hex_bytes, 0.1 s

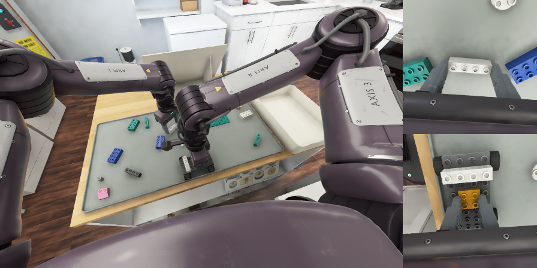R -19 482 224, 0 100 0, -33 0 94, 24. L -142 507 411, 0 100 0, -60 0 -80, 62. Base. Head -12 54. Camera 540, 0 81 59, 100 0 0

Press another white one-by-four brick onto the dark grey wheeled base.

800800800800800800AD9800800800800800800860800800800800800
